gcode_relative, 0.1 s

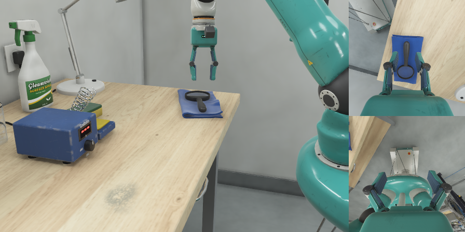R 407 -51 1087, 0 0 -100, 0 -100 0, 96. L 487 263 998, -15 7 -99, 42 91 0, 42. Camera -406 833 1270, 83 -44 -35, -47 -88 0

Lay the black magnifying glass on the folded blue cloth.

T2 G91 G1 X-8.0 Y3.3 Z7.1
